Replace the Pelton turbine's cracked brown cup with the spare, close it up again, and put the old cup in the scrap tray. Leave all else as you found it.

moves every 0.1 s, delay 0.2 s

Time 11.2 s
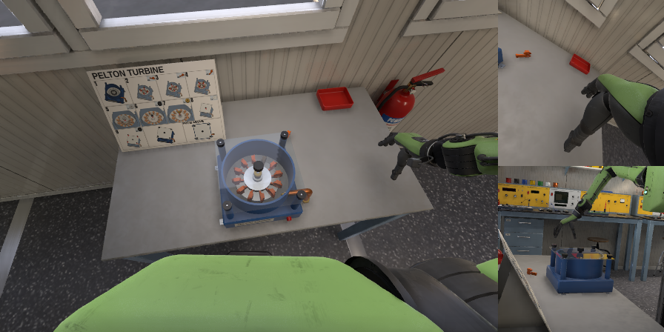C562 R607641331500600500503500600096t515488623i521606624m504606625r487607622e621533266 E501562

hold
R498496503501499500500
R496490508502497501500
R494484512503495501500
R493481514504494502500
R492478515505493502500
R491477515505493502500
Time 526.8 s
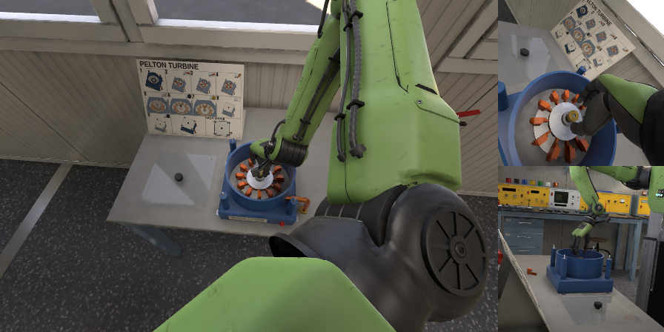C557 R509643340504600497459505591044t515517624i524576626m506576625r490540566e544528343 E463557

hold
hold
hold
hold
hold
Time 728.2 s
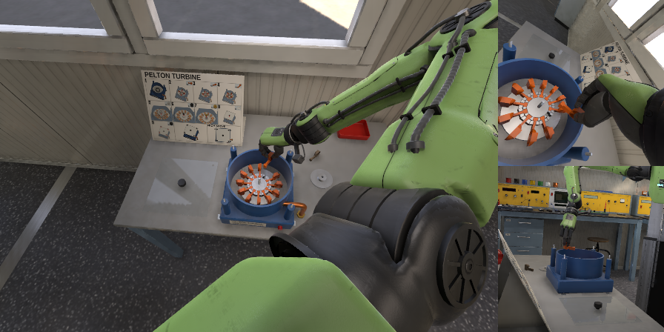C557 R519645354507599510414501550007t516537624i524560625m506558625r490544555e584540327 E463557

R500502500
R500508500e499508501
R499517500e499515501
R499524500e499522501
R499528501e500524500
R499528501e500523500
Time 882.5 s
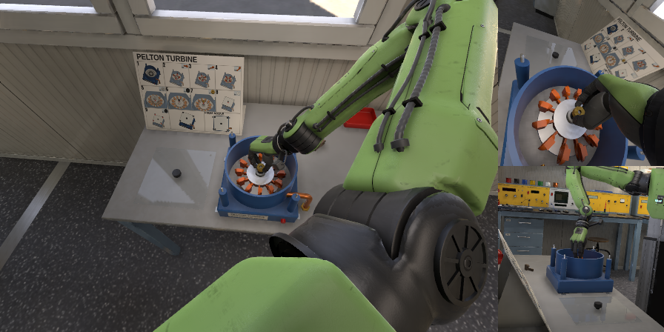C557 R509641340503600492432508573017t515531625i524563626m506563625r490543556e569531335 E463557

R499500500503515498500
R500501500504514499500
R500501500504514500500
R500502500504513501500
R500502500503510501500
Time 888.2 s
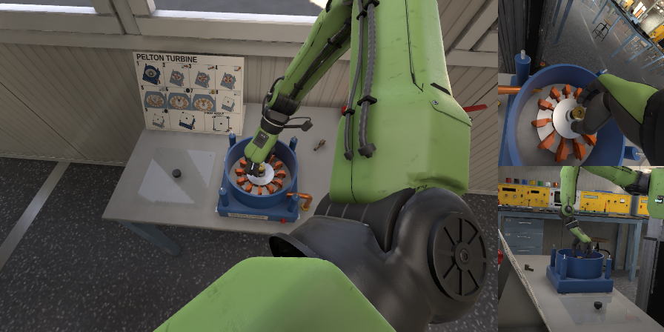C557 R510641339505599509431510428040t515519624i524574626m506574625r490540566e547524341 E463557

hold
Ri500494500m500495500
Rt500504500i500494500m500495500
Rt500504500i500494500m500495500
Rt500504500i500493500m500495500
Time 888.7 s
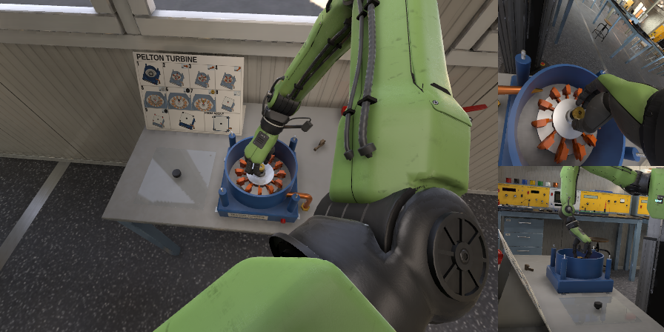C557 R510641339505599509431510428028t515525624i524567626m506568625r490540566e547524341 E463557

Rt500504500i500493500m500495500
Rt500504500i500498500m500499500
Rt500504499i499496499m500497499
Rt501512496i498493497m500494497r500500498
Rt502519494i498488496m499490496r500500497
Rt502520493i498487495m499489495
R500500501500503500500t502520494r500500497
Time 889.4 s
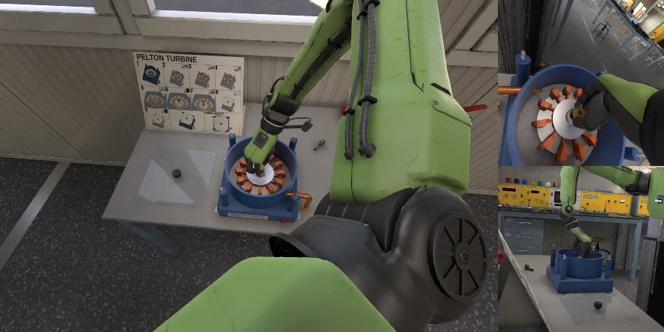C557 R510641339505599509431510428018t515529624i524561626m506564625r490540564e547524341 E463557

R500500501501508500500m500489496r500500497
R500499501501512501500
R500499501501513501500t502520493r500500497
R500499501500514501500
R499499501500515501500
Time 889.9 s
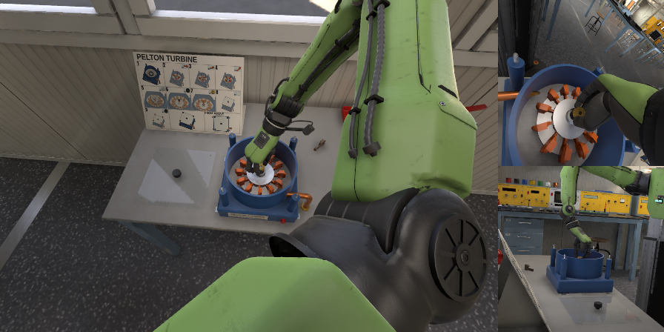C557 R510641339505599509421510439017t514530624i524561626m506564626r490540560e553525340 E463557

R500499501500515502500m499488495r500501498
R500499501500516502500
R500499501499516502500t504517494i497489496m499489495r500501498
R500499502498517502500t504519494i497487496m500488495r500501499
R500499502498517503500r500501499
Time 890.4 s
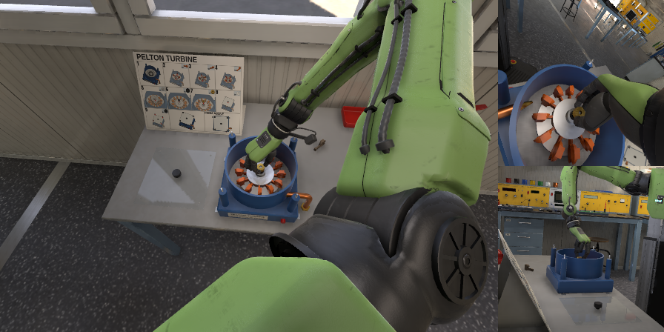C557 R510641339504600506408507463017t514531624i524561626m506564626r490542557e563527338 E463557

R500500501498517503500r500501499
R500500501498517502500
R500501501497518502500
R500501501497518502500
R500501502497518502500
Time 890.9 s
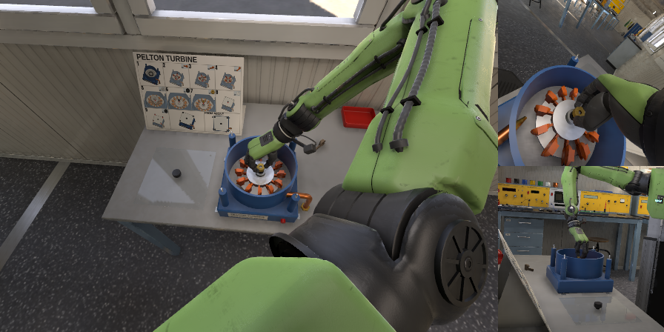C557 R510641339501600501400501493017t515530624i524561626m506564626r490543556e572532334 E463557

R500502501499518501500
R500503501502518500500
R500502500503518499500
R501501500502518499500
R501500501500518500500
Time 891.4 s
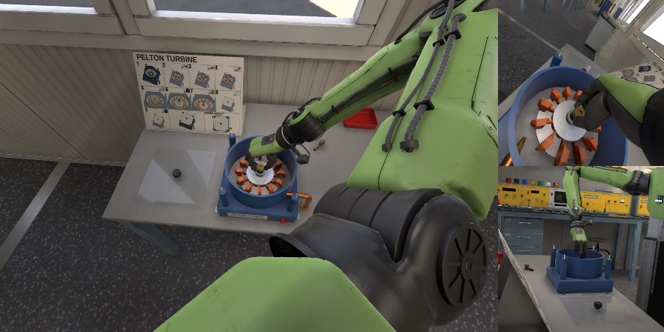C557 R509641340500600501403500525017t515530624i524560626m506563625r490543556e579536331 E463557

R501499501498518500500
R501499501497518500500
R501499501496517500500
R501499501496517499500
R501499501496517498500
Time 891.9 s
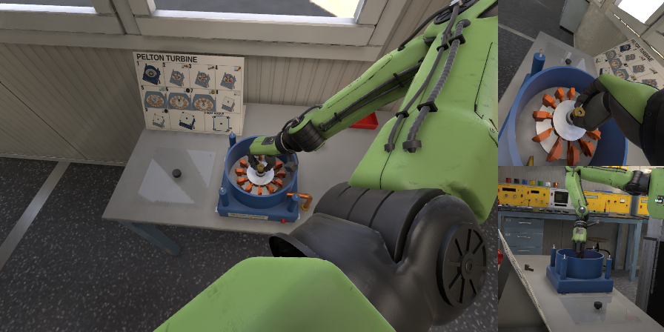C557 R509641340500600497416502554017t515530624i524561626m506563625r490543556e580537330 E463557

R500499501497517496500
R499499501499516495500
R499499500500516495500
R499500500502515497500
R499500500503515498500
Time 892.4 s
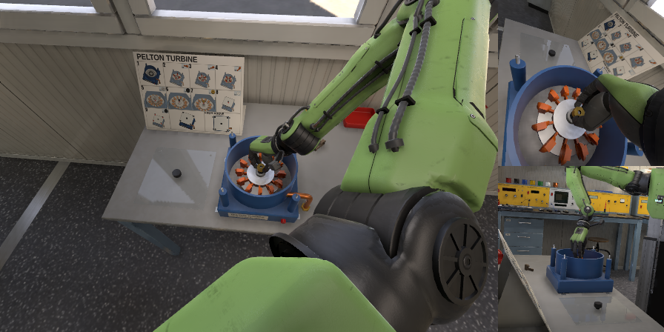C557 R509641340504600492437509577017t516530624i525561626m506563625r490543556e565530337 E463557

R500501499504515499500t501520493i497486495m499491496
R500501499503514500500
R501501499503513501500
R502501499503510501500
hold
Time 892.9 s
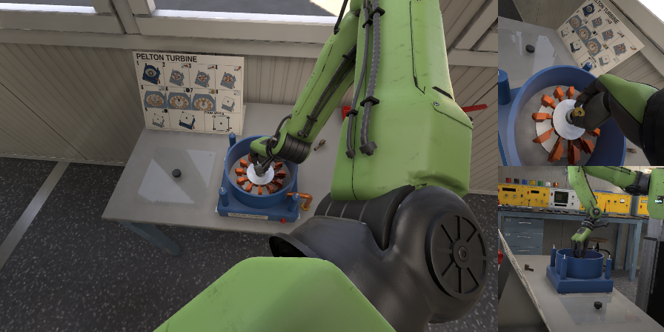C557 R509641340503600497458504591017t515530624i524561626m505562625r490543556e550528342 E463557

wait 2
Rt500510497i499493498m500495498
Rt500499500i500499500m500499500
Rt500499500i500501500m500502500
Rt500498500i499503500m500503500
Rt500497500i499504500m500504500
Rt500492500i500511499m500507500r500499502
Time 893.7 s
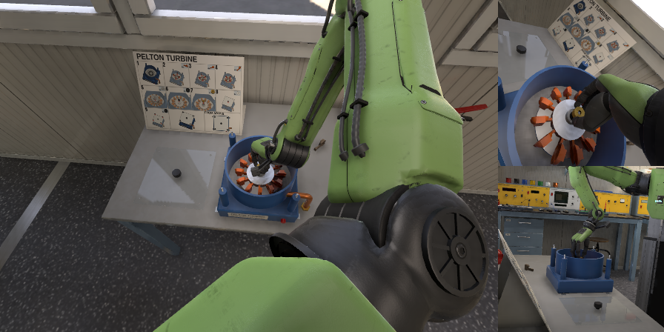C557 R509641341502600498462502593020t516528624i525562626m505564625r490543556e546528343 E463557

Rt500492500i500513498m500508500r500499505
Rt500495500i500508499r500499506
Rm501504500r500499506
Ri499499500r500499505
R499500500499497499500r500499504
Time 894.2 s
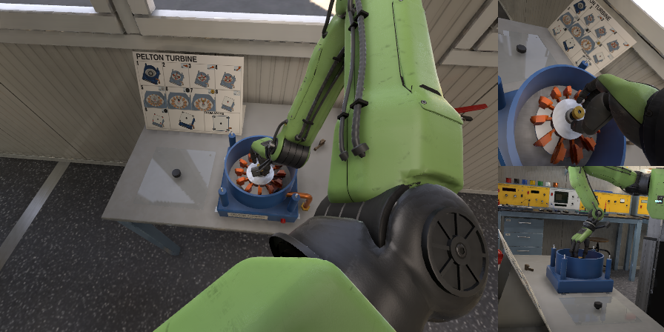C557 R509641340502600498462503593040t515520624i524575625m506573625r490542561e546528343 E463557

R499499500498492498500
R499498501497489498500
R500498500496487499500
R500499500496486500500
R501499500496486501500
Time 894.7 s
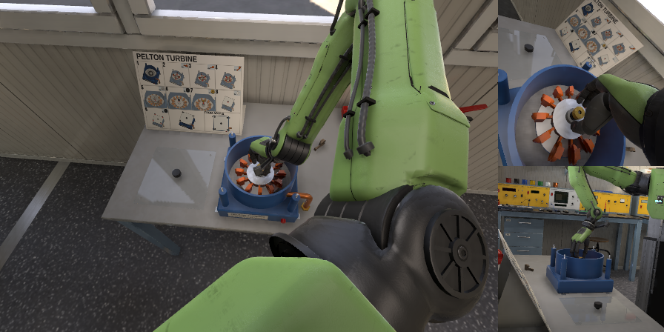C557 R509641340505600496451506587040t515520624i523574625m506574625r490540566e554528341 E463557

R501499501497485502500
R501499500499485504500
R501500500501484505500
R501501499503484505500
R500501499504484503500
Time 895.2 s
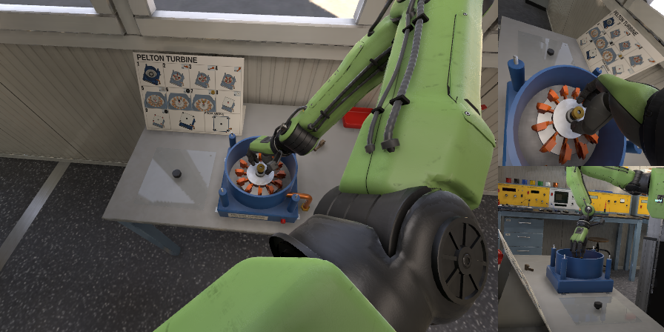C557 R509641340503600492430508571040t515520624i523574625m506574625r490540566e573533334 E463557

R499501499504483502500
R499501499504483500500
R500502500504483499500
R500502500503482500500
R499502500501482500500
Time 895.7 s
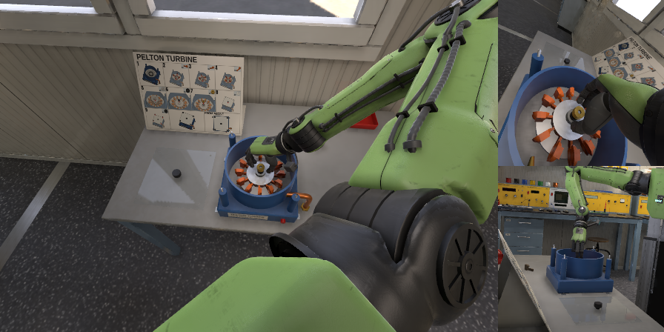C557 R509641340501600499411501546040t515520624i523574625m506574625r490540566e581537329 E463557

R499501500499483501500
R499500501497483501500
R500499501497482501500
R500498500500482500500
R500498499502483499500
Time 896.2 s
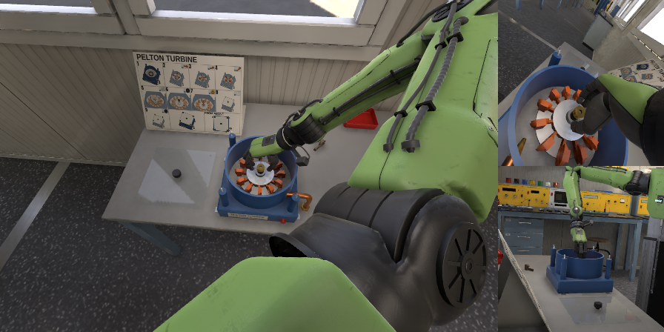C557 R509642340499600499401500515040t515520624i523574625m506574625r490540566e577535331 E463557

R500498499503483498500
R500499499503482497500
R500499500503483497500
R500499500502483497500
R500499499502484497500
